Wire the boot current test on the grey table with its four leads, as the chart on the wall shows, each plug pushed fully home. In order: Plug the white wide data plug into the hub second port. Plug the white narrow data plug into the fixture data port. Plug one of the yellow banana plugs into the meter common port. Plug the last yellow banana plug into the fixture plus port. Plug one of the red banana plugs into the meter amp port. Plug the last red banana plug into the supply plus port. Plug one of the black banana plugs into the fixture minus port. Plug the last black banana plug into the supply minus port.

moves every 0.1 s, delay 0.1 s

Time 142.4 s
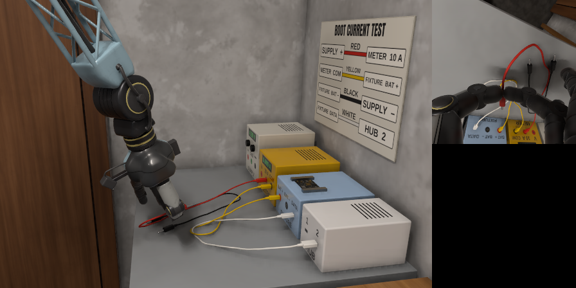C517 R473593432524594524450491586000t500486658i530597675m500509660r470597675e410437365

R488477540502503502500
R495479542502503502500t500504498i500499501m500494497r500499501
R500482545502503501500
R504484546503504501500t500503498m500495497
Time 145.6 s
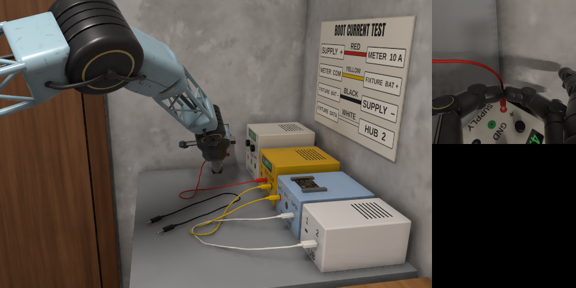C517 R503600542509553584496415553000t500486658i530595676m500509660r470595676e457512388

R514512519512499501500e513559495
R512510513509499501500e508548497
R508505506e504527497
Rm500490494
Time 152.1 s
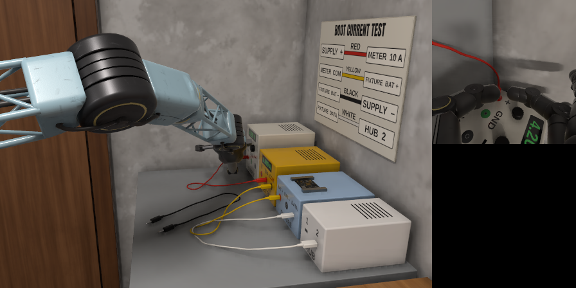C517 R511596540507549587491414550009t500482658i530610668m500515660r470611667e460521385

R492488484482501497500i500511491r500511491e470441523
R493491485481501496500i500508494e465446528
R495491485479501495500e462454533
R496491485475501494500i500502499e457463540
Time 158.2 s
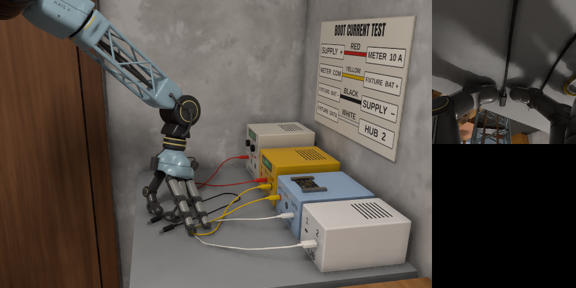C517 R465615465484595473576494435015t500480658i530623659m500518660r470625657e403479429

Rt500499502
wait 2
R500501499t500503500i500502498m500497500
Rt500504500m500495500
Rt500505500m500495500
Rm500495500
Rt500503500m500495500
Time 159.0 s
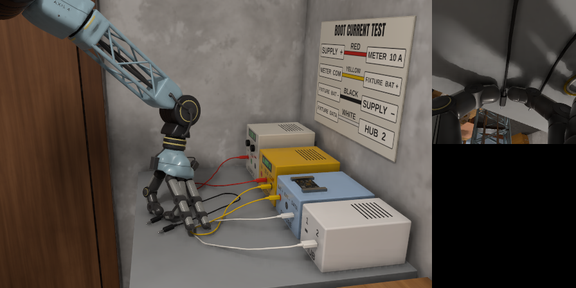C517 R465615465484595473576494435008t500483658i530622660m500514660r470625657e403479429

Rt500503500m500495500
Rt500503500m500495500
Rt500499500m500499499
Rt500501499i500501499m500496497r500497503
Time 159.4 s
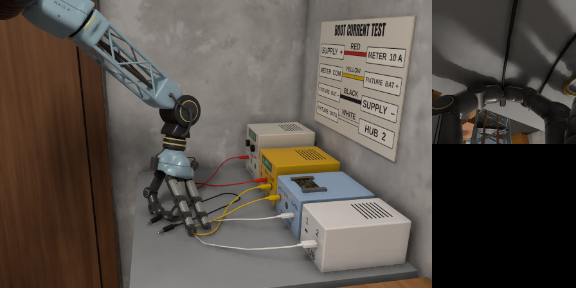C517 R465615465484595473576494435000t500486658i530622660m500509661r470625657e403479429

Rt500502498i500498502m500494496r500493506
R500500500t500504499i500495504r500493506
Rt500504498i500493505m500493496r500492506
Ri500492506r500492506
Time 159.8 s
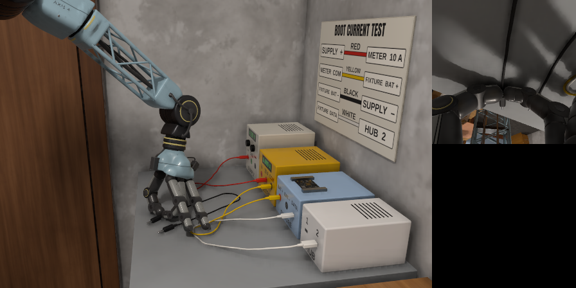C517 R466615465485595473575494435000t500486657i530619662m500509660r470618662e402479429

R500499500t500505497i500493505m500491495r500492506
R499497501t500506497m500490495r500492505
R499494501i500497502m500489494r500493504
R498490501t500507496r500495503
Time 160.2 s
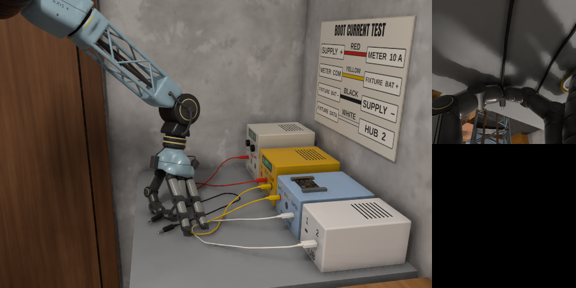C517 R466614465485595473575493435000t500486658i530611668m500509660r470608670e402478429

R499487500t500508496i500501499m500488493r500494503
R500486500t500507497i500502499m500490494r500493504
R500489500t500504498i500502499m500493496r500493504
Rr500494503
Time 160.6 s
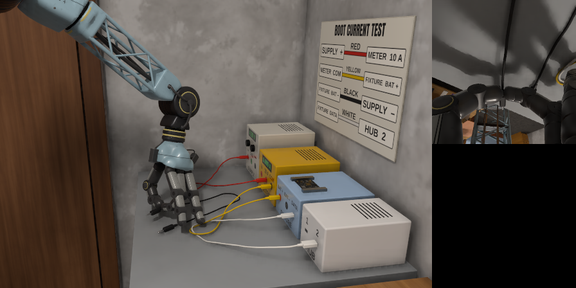C517 R465609465484595473575494435000t500486658i530606671m500509660r470601674e401475428

Ri500501499
Rr500497501
hold
R500498499501497500500i500497502
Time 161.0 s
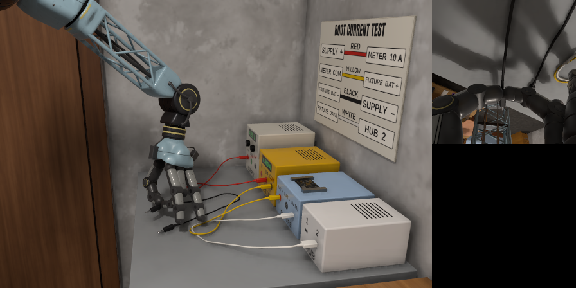C517 R465608465484595473575494435000t500486658i530607670m500509660r470596676e401475428

R501497499502492499500
R503494498504486498500
R505492497505481497500i500499500
R508488495506478497500t500505497m500491495
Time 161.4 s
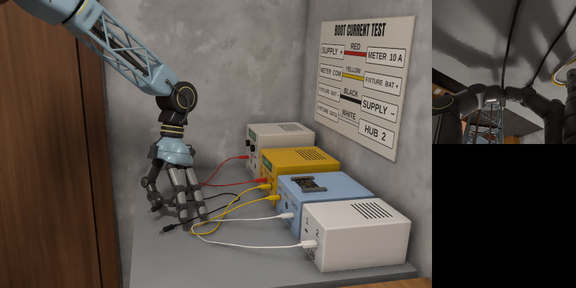C517 R466607465490596475585495447000t500486658i530605672m500509660r470595676e399470425

R510485495507476497500t500506497i500499500m500489494
R515482494507474498500t500507496i500496502m500488493
R517480494507474499500t500508495i500495503m500487492
R519479494506474500500t500509495i500495502m500486491
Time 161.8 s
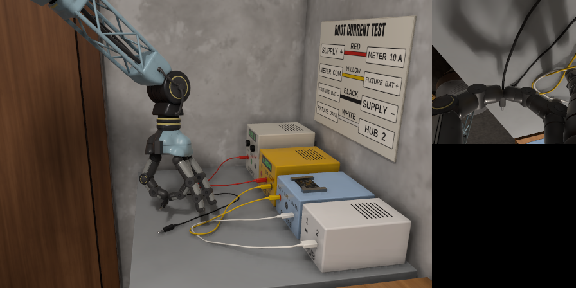C517 R472600463501599483598496481000t500486658i530602673m500509661r470595676e400460415

R521479494505474500500
R523479493504474501500i500498501m500485491
R524479493503474501500i500497501
R524480493503474501500
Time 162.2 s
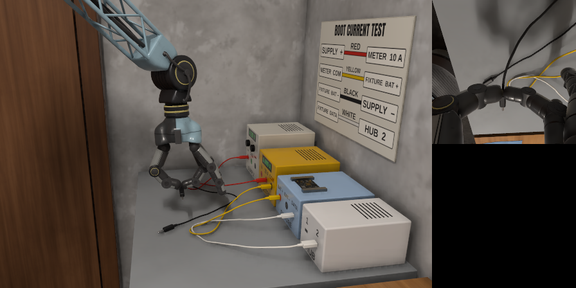C517 R480592461505599491599496516000t500486658i530598675m500509661r470595676e404455407

R524482494502474501500
R525485495500474501500
R526489495499474501500
R527493496499474500500
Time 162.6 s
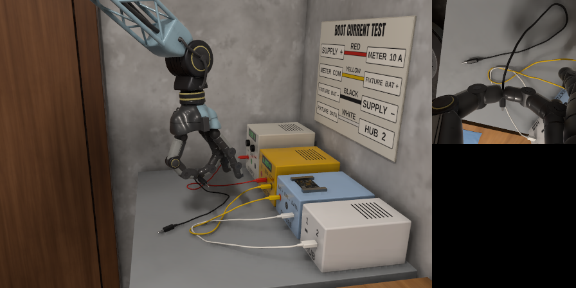C517 R491584458506600496582497557000t500486658i530595676m500508661r470595676e413454397

R528496495499474499500
R528501495498474498500
R528507496498474497500
R527513496498474497500
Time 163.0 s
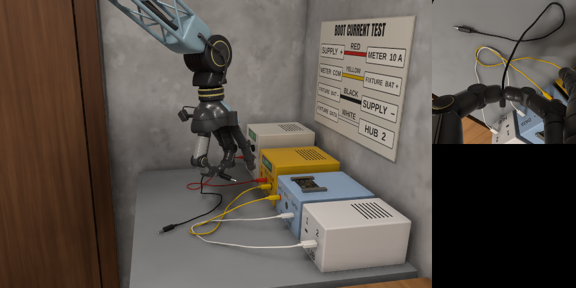C517 R504583455509599496554498584000t500486658i530595676m500508661r470595676e421458394

R526517495498475496500
R525523496498475495500
R524529498499474494500
R522531498499475494500
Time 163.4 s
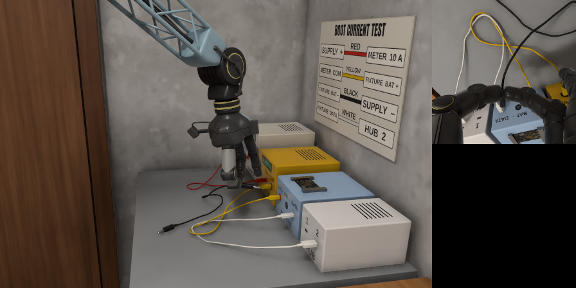C517 R514590454515599497522499597000t500486658i530595676m500508661r470595676e427463392

R519529497500478494500
R513523499501481495500
R509515499501486496500
R505506500500492497500
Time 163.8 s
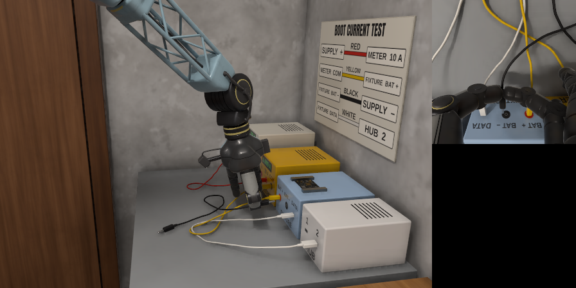C517 R523603453523597504486500599000t500486658i530595676m500508661r470595676e435470389

R502501500500497498500i500499500m500487492r500499500
Rt500506497i500499501m500491495
Rt500505497m500492495
hold
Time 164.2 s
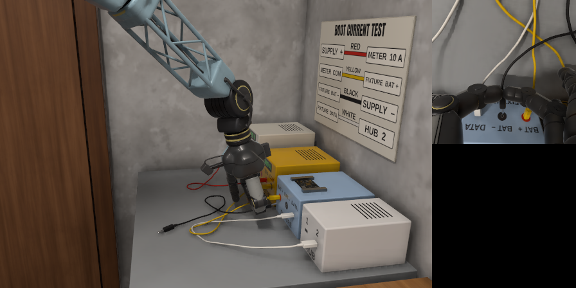C517 R524604453525597505481500598000t500486658i530594676m500508661r470594676e435470389

R501500500500500502500
R504500501499500506500
R507500501498501509500
R506500502499501510500i500500499r500501500
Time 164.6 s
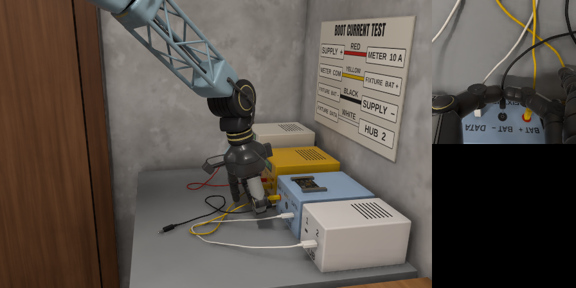C517 R524604453521598504481500598000t500486658i530594677m500508661r470594676e437472388

R506499502499501507500t500506497i500501499m500491495
R506499501500500504500m500492495
R506500502500500503500t500505497i500501500
R506500500
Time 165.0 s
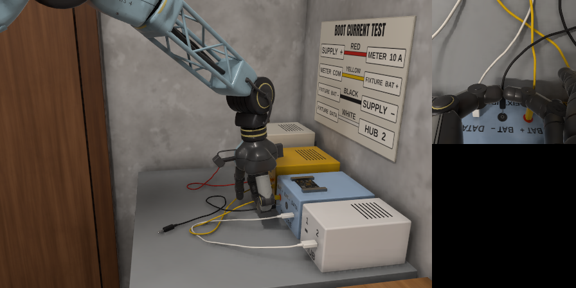C517 R527604454510599503482499598000t500486659i530594676m500508661r470595676e443480387

R506499501
R504499501
R504500501
R504501501
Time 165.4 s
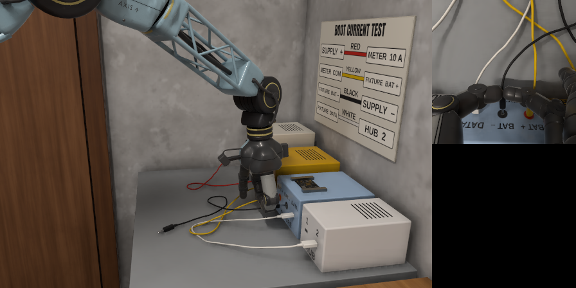C517 R529603455509600502482499598000t500486659i530595676m500508661r470595676e444481387

R504500501
hold
R501499500500500500500
hold
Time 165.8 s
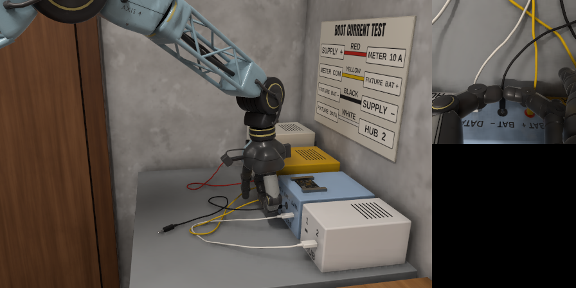C517 R530604455509600502482499598000t500486659i530595676m500508661r470595676e445483388

hold
R501500500
R502500500t500507496i500501500m500489493
R503500500500499500500m500488493
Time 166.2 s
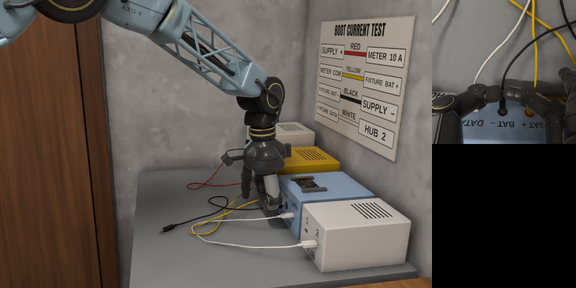C517 R531604455509600502482499598000t500486659i530595676m500508661r470595676e445483388

R504500500500498500500t500509494m500486491
R505500500500498500500t500511494i500499500m500484490
R506500501500498500500t500512493m500481488
R506500501t500513492m500479486
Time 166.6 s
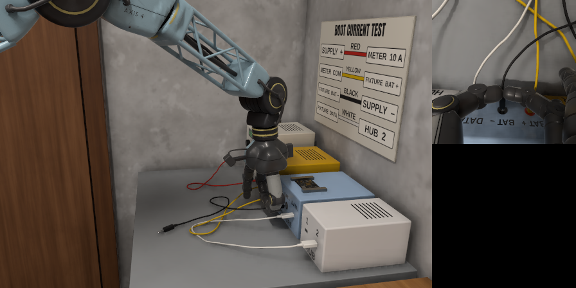C517 R532604455509600503479499598000t500486659i530595676m500508661r470595676e446484387

R507499500t500515490m500477484
R507499500m500477483
R508499500
R509499500
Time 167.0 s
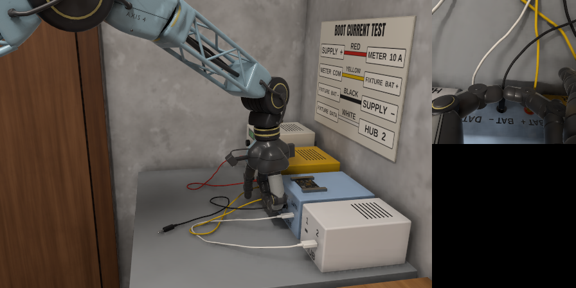C517 R533604456509600502479499598000t500487659i530595676m500508661r470595676e447486388

R507499500
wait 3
R507498500
R508499500
R509499500
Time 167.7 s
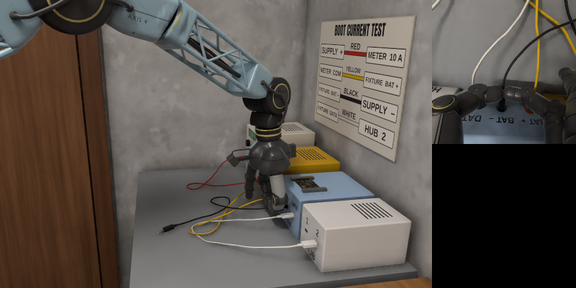C517 R534604456508600502479499598000t500487659i530595676m500508661r470595676e447486388

hold
R509498500
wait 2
R508498500t500509494m500485490
R507498500t500502499m500497499
Rt500499500m500501500
R506497499
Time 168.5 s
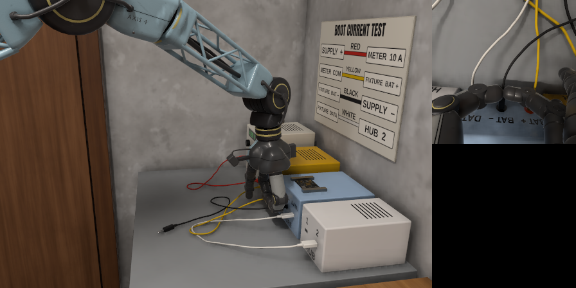C517 R534604456508600502479499598000t500487659i530595676m500508661r470595676e447486388

R502489498t500498500m500502500
R496478497t500498500
R490468496t500495500m500504500
R486466497t500493499i500513493m500508499r500514493
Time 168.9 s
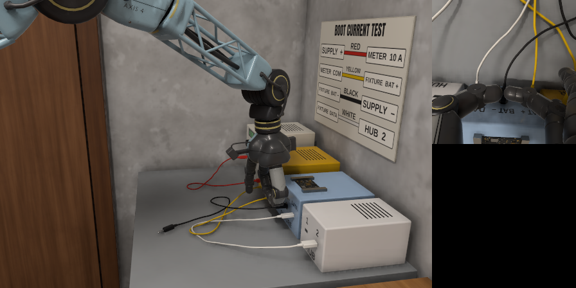C517 R533598455509600503479499598002t500485659i530595676m500510661r470595676e445483387

R489470499i500517491m500508499r500520489
R494478500t500497499i500517490r500519489
R498489500i500516489r500514490
Ri500513490r500510492
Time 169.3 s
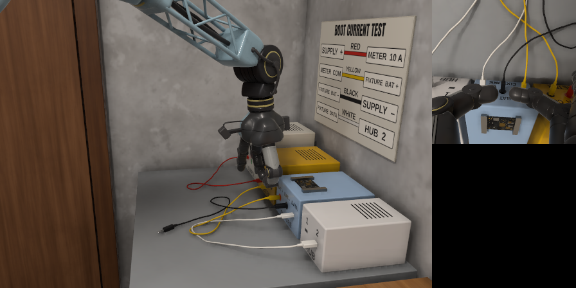C517 R529586454509600503479499598016t500479658i530615665m500518660r470617664e441473384

R500499500r500507493
R500500499i500505496r500505496
hold
hold
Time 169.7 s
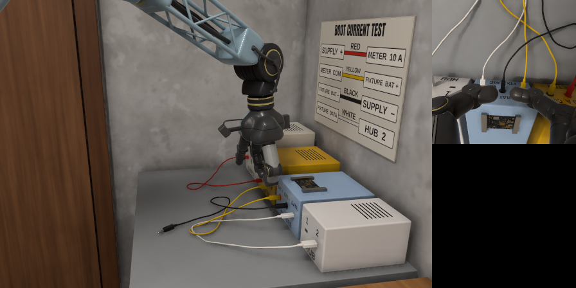C517 R529586454509600503479499598016t500479658i530624657m500519660r470624657e441473384

hold
R501500500
hold
hold
hold
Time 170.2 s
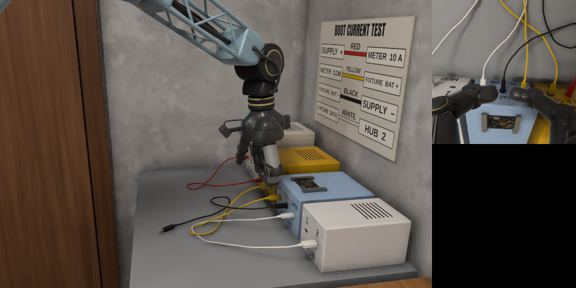C517 R529586454509600503479499598016t500479658i530625657m500519660r470625657e441473384

R493500499500505500500
R486500498500512500500
R479499497500520500500
R475499497500525501500
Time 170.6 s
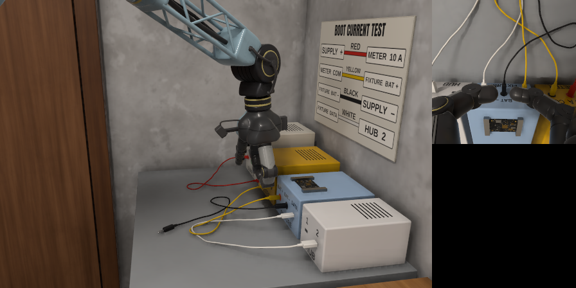C517 R525586454509600502491499600016t500479658i530625657m500519660r470624657e437469385

R470499496501529502500
R466499495501531502500
R466500495501531501500
R467502496501531501500
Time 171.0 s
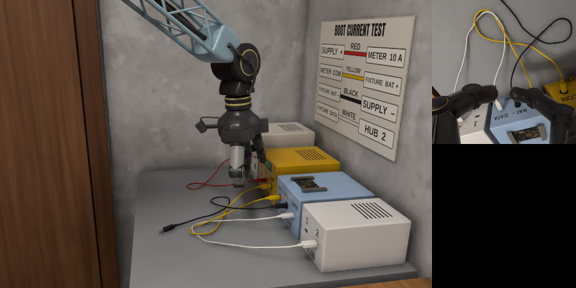C517 R512586452508600499535498594016t500479658i530625657m500519660r470624657e427460389

R467503496501531502500
R468503496501531501500
R469505497501531501500
R470506498500531500500
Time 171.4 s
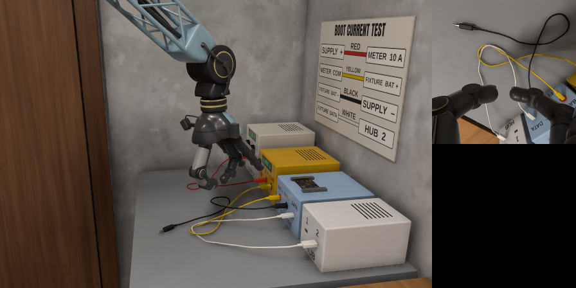C517 R498588450506600499574496567016t500479658i530625657m500519660r470624657e417454392

R472507498499531500500
R474508500498530499500
R476510501497530499500
R477511502495531499500
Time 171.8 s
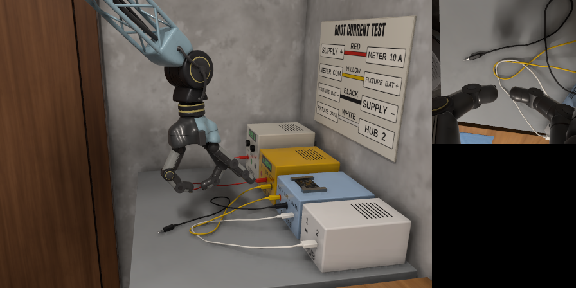C517 R486591450506600495596496527016t500479658i530625657m500519660r470624657e408452400

R479513503494531499500
R482515504493530499500
R485516505492530501500
R488515507491530502500
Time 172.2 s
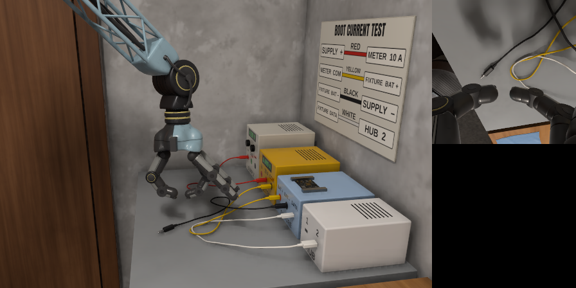C517 R478596451503599486599495486016t500479658i530625657m500519660r470624657e403455408

R492515506491527503500
R495515505492524503500
R498513502493519503500
R499509502495513503500
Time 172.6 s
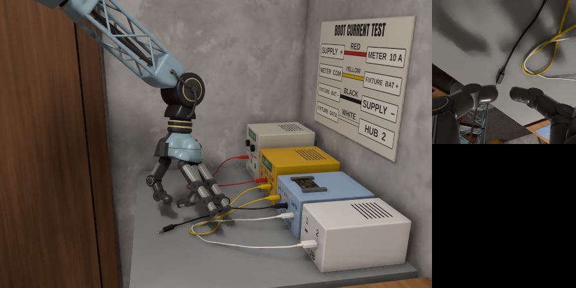C517 R474603453489596474583494444016t500479658i530625657m500519660r470624657e404469421

R500504501498506502500
hold
R500500499
R500500500500500500500
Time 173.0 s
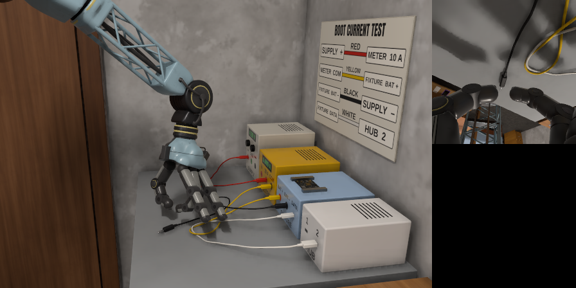C517 R474605454485595472578494438016t500479658i530625657m500519660r470624657e406472422

hold
R500501500500501500500
R502507499500505500500
R504514498500509500500
R504519497500508500500
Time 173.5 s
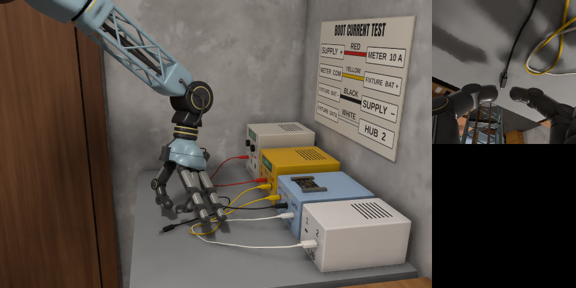C517 R474606454484595472576494435016t500479658i530625657m500519660r470624657e406473422

R501520498501505500500
R500516500
R500510500500500500500
R500505500
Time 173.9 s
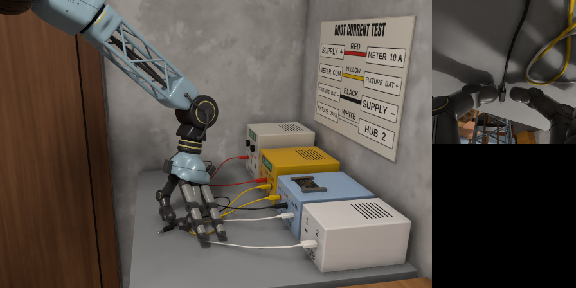C517 R475614453481595474570494429016t500479658i530625657m500519660r470624657e410477424

hold
hold
Rt500502500m500498500
Rt500505500m500495500
Rm500495500
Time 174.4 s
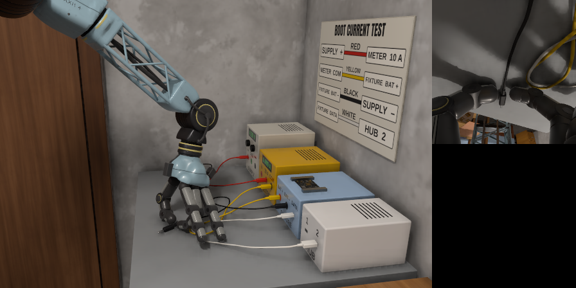C517 R475615453481595474570494429013t500481657i530625657m500517660r470624657e410478424

Rt500504500m500495500
Rt500503500m500495500
Rt500503500m500495500
Rt500504500m500495500
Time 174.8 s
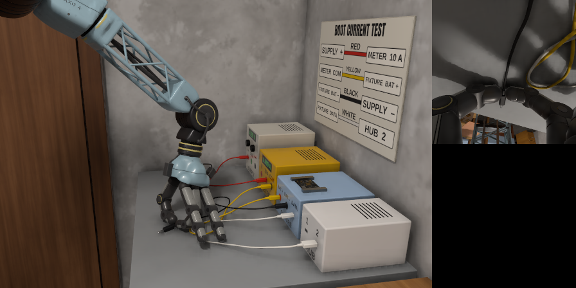C517 R475615453482595474570494429002t500485658i530625657m500511660r470624657e410478424

Rt500501500m500496500
Rt500501499m500496498r500499501
Rt500503497i500496504m500493495r500495504
Rt500505496i500492507m500491493r500492506
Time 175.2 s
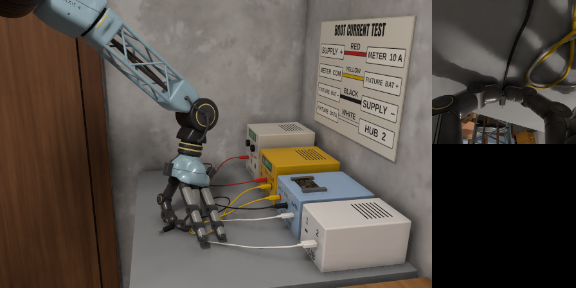C517 R475615453482595474570494429001t500485658i530624658m500510661r470623659e410478424

Ri500491507m500491494r500493506
Rt500507497i500490508m500490495r500492506
Rt500507496r500492506
Rr500492506
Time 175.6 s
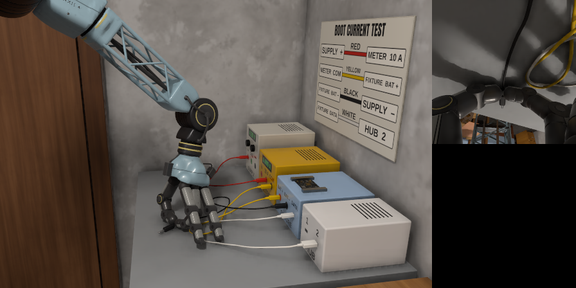C517 R475615453482595473570494429001t500485658i530618663m500509660r470614666e410478424

Rt500508495i500491506m500489493r500492505
R499499500t500510494m500487492
R499496500i500493505m500486492r500497501
R499492500r500496502
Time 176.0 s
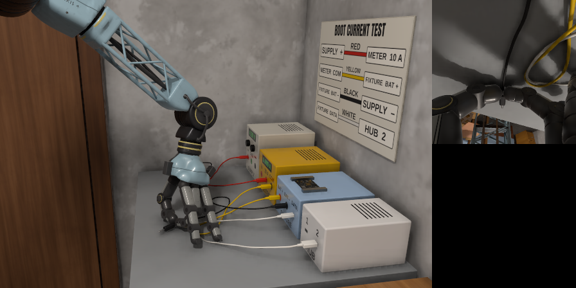C517 R475614453483595473570493429001t500485659i530609669m500509660r470605672e409477424

R500489500r500494503
R501487500
R501487500r500495502
R500491500r500496502
